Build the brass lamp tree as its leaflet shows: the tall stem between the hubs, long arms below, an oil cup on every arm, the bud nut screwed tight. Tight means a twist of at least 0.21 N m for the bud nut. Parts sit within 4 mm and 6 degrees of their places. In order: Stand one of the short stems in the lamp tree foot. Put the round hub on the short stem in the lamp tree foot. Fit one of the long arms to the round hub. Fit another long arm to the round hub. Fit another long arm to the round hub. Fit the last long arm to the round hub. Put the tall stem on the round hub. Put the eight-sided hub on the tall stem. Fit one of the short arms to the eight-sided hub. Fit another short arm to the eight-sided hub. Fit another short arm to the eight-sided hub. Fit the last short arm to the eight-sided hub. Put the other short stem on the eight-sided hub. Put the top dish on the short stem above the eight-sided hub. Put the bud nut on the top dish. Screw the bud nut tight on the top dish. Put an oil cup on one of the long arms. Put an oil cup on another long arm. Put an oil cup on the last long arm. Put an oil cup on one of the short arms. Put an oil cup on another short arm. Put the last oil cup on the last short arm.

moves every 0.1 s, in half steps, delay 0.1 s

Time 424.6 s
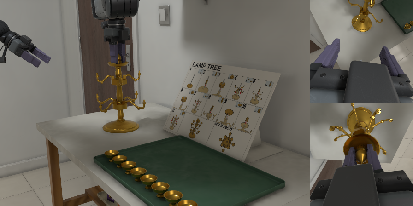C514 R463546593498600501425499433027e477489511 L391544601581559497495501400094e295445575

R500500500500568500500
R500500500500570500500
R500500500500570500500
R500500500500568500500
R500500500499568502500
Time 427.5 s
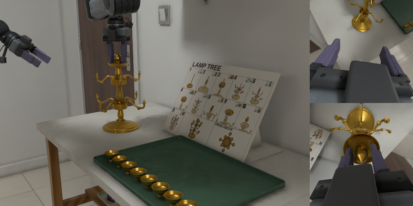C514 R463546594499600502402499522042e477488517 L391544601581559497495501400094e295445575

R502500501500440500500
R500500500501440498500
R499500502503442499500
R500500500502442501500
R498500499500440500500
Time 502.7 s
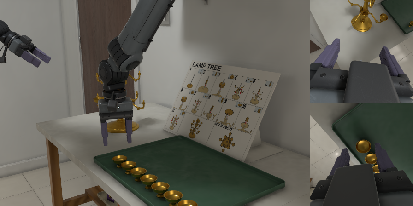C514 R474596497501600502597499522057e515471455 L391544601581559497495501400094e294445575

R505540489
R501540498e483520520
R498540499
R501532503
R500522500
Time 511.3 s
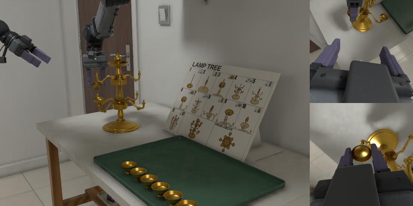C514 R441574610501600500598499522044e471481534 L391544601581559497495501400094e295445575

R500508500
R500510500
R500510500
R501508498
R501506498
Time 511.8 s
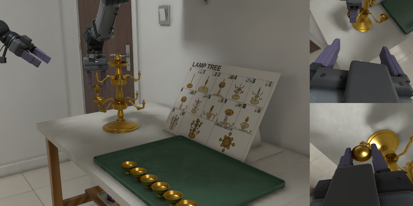C514 R441576610501600500598499522044e470480535 L391544601581559497495501400094e295445575

R500504500
R497504501
R499504502
R500504500
R500502500
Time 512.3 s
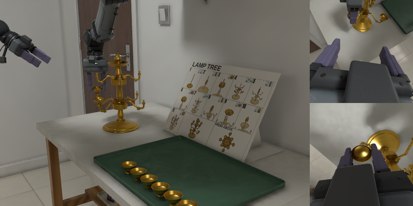C514 R441578610501600500598499522044e470480536 L391544601581559497495501400094e295445575

R500502500e503496509
R499504502
hold
R498504499e503496509
R500504500
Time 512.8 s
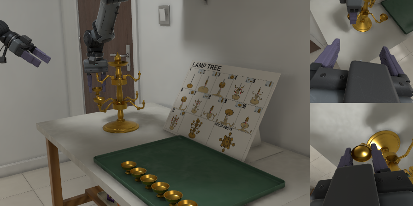C514 R441579610501600500598499522044e470478538 L391544601581559497495501400094e295445575

R500504500
hold
R500502500
R500504500
R500504500
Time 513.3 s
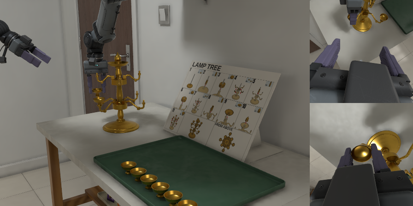C514 R441580610501600500598499522044e470478539 L391544601581559497495501400094e294445575

R500504500
R500504500
hold
hold
R500500500
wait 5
R501500498500500500515
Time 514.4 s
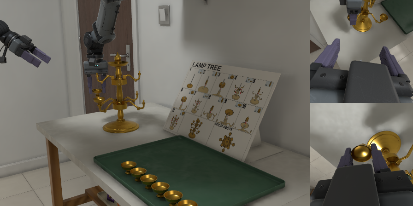C514 R441580610501600500598499522044e470478540 L391544601581559497495501400094e294445575

R501500498500500500513
hold
R500502500
hold
hold
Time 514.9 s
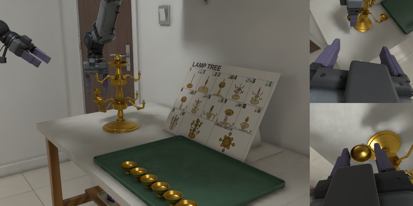C514 R441580610501600500598499522057e470478539 L391544601581559497495501400094e294445575

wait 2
R500498500
R500494500
R500486500
R500476500
R500464500
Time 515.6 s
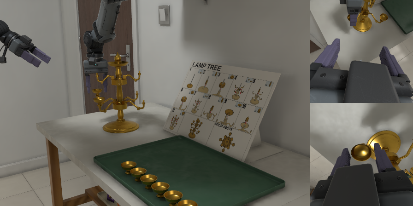C514 R441578610501600500598499522057e471479537 L391544601581559497495501400094e294445575

R500454500
R500448500
R500446500
R499446496
R497444491
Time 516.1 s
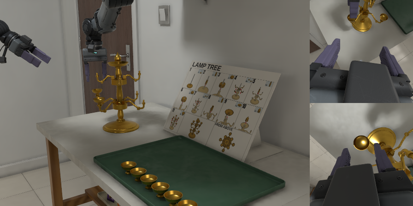C514 R441564610501600500598499522057e473483531 L391544601581559497495501400094e294445575

R488442479
R482444469
R486454458498498499500
R492466445498496499500
R498482432500494500500
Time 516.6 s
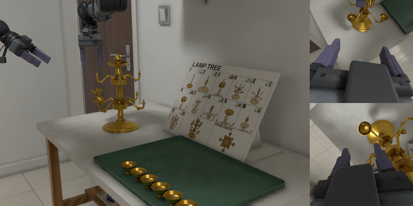C514 R438550603501600500597499522057e469486522 L391544601581559497495501400094e295445575

R502496425500492500500
R505504424498490499500
R505506422498490499500
R505508422498490499500
R507508423498490499500
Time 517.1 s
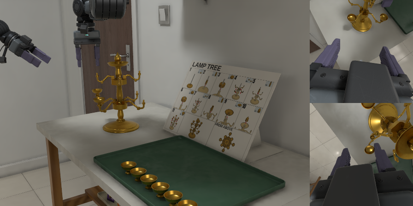C514 R439548583501600500596499530057e470490502 L391544601581559497495501400094e295445575

R507506425500490500500
R506506428500490500500
R504506440498492499500
R500504458
R501502477500498500500
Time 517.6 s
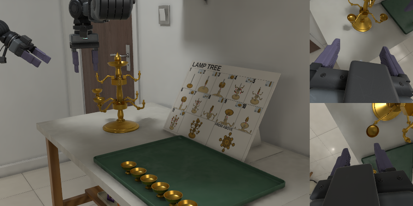C514 R440550563501600500592499538057e475491485 L391544601581559496495501400094e295445575

R501500490
hold
hold
hold
R500502500
R499504496499498502500
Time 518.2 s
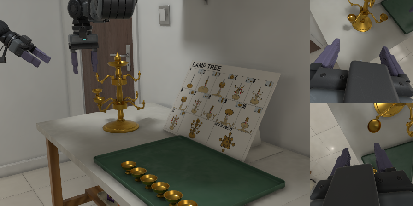C514 R440550560501600500592499539057e476490482 L391544601581559497495501400094e294445575

R499510491496496505500
R498518487495494509500
R498524480496492511500
R498530474498490514500e491494468
R499538468497488518500
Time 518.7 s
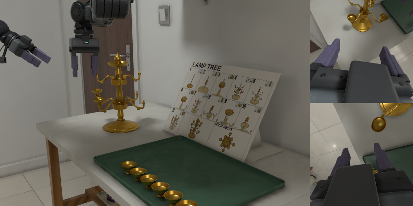C514 R440554557495600497590506543057e474490479 L391544601581559497495501400094e294445575

R502542465498486518500e485488455
R508546461503486518500e487482448
R517552453504486514500e486482445
R525554445507484513500e484480445
R534556439510484509500e482476442
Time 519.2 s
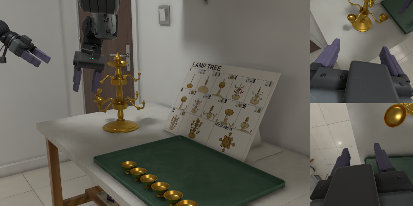C514 R442568545478597495580521556057e468485463 L391544601581559496495501400094e295445575

R544558432511484504500e485472441
R551556424513484500500e484468443
R560552416512482495500e484466445
R565548407510480488500e485466447
R568544402509480486500e486464450
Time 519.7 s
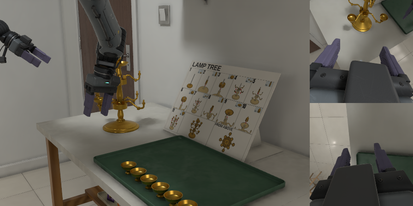C514 R456584524477597502569515570057e462476448 L391544601581559497495501400094e295445575

R571536399505480483500e487464454
R569528400503480482500e488466458
R563520406502480482500e488468465
R556512415499480483500e490470472
R546508426498484485500e491476476
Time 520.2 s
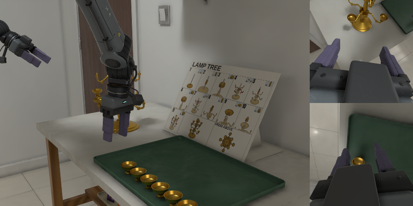C514 R473591499491600503557503582057e460469439 L391544601581559497495501400094e294445575

R537504442498488487500e493482481
R525502460497492491500
R515500478499494496500e497492495
hold
hold
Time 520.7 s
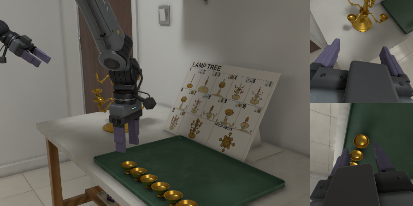C514 R482592485501600501548499588057e458464434 L391544601581559497495501400094e295445575

hold
hold
R500502500
R500504500
R500508500
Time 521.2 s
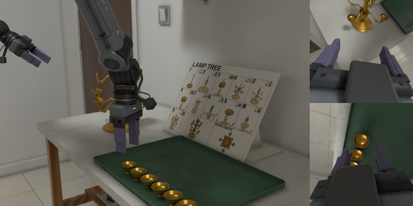C514 R482593485501600501548499588057e458464435 L391544601581559497495501400094e295445575

R500516500
R500526500498500499500
R499530502
R499534502
R500536500500502500500
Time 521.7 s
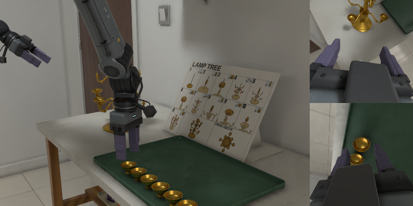C514 R481599485501600500548500588057e459467438 L391544601581559497495501400094e295445575

R500534500
R500532500
R500526500
R500518500
R500510500
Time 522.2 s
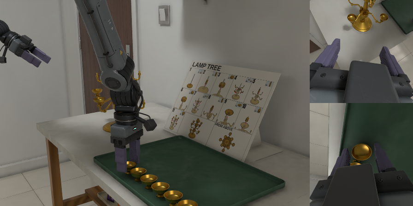C514 R481607485501600500548500588057e462473443 L391544601581559497495501400094e295445575

R500504500
hold
hold
R500500500500500500460
R500500500500500500460
R500500500500500500460
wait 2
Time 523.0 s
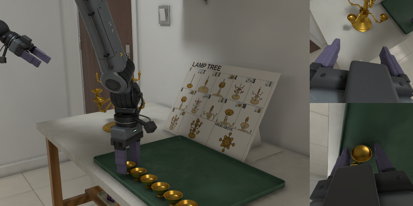C514 R482608485501600500548500588049e462473444 L391544601581559497495501400094e295445575

R500500500500500500460
R500500500500500500490
R500500500500500500490
R500500500500500500490
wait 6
R500496500
R500488500
R501478498
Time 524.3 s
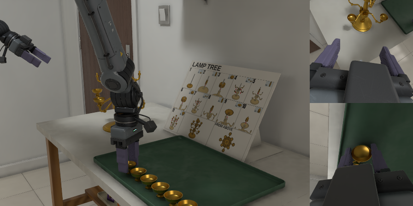C514 R481607485501600500548500588043e462473443 L391544601581559497495501400094e295445575

R500468500
R499458502e484478476
R501456511500496500500
R502458520500492500500
R505458537500488500500
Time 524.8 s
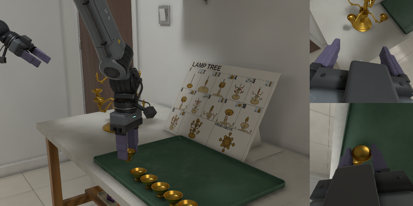C514 R482597487501600500546500589043e460468438 L391544601581559497495501400094e295445575

R505458550500482500500
R508460563500478500500
R508460568500478500500e519512508
R508462568500478500500
R506462567500476500500
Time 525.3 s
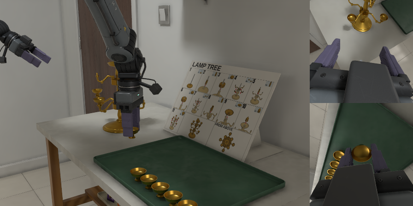C514 R483586503501600500529500596043e464468437 L391544601581559497495501400094e295445575

R510462568500476500500
R510462568500478500500
R510462568500478500500
R510462568500476500500e511524531
R508462568500476500500
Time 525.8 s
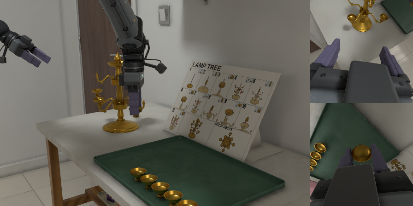C514 R486574524502600500504500600043e472475444 L391544601581559497495501400094e294445575

R507462565499478502500
R511462566500478500500
R508462568500476500500
R506462567500476500500
R506464567500478500500
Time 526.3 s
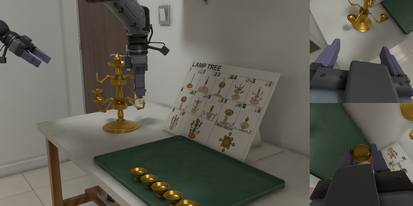C514 R488563542501600501482500598043e473482456 L391544601581559497495501400094e294445575

R510466568500476500500
R512468571499476502500
R513470571499478502500
R515470572500478500500
R516472570501476498500
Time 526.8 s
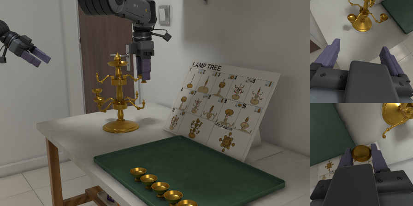C514 R491555560500600500462500593043e470488471 L391544601581559497495501400094e294445575

R514474569500476500500
R513472571500478500500
R511472573500478500500
R511474573500476500500
R505478573500478500500
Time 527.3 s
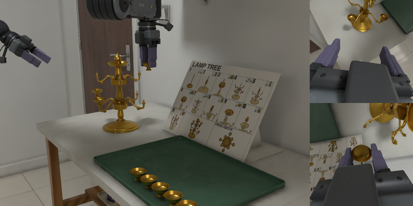C514 R494548580500600500442500582043e471491492 L391544601581559497495501400094e294445575

R494486572500478500500
R484494571500476500500
R477500573502476501500
R475506574502478501500
R472508571502480501500
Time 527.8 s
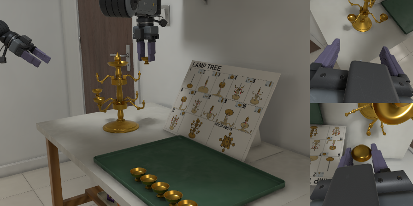C514 R491546600500600500425500566043e476489511 L391544601581559497495501400094e294445575

R471512566500480500500
R470524558500484500500
R470536549502490501500
R472548535502494501500
R478556524e509486530
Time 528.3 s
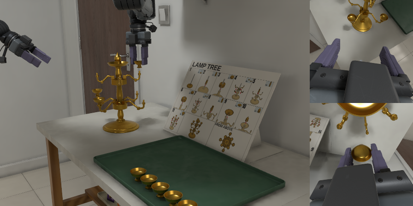C514 R482553616500600500416500555043e483484527 L391544601581559497495501400094e294445575

R487554515
R491550510
R497546503
R500540500
R501532498
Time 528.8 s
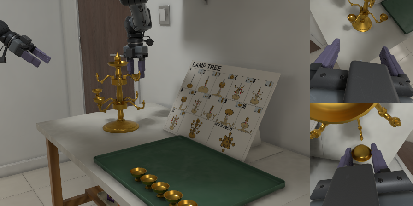C514 R480568619500600501416500554043e485480535 L391544601581559497495501400094e294445575

R499522502
R499512502
R500506500
hold
hold
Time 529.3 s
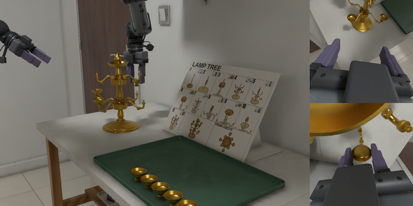C514 R480572619500600501416500554043e486479537 L391544601581559497495501400094e294445575

hold
R498502499
R498506499
R498506499
R500506500
R500508500
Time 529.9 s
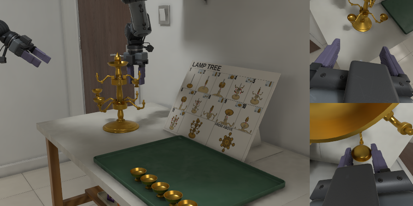C514 R480573619500600501416500554043e485479537 L391544601581559497495501400094e294445575

R500508500
R500508500
R500508500
R498510499
R498508499
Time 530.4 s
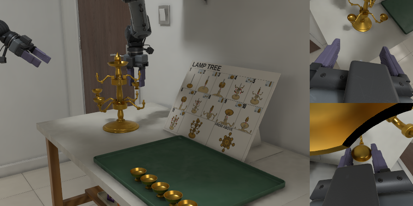C514 R480575619500600501416500554043e485478539 L391544601581559497495501400094e294445575

R499506502
R501504503
R500504500
R501504498
R500504500
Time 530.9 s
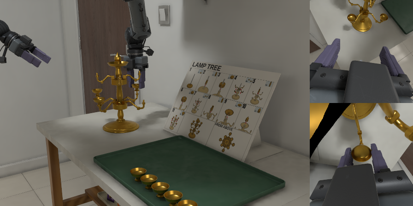C514 R479577619500600501416500554043e485477540 L391544601581559497495501400094e294445575

hold
R500502500
R501504498
R500504500
R498504499
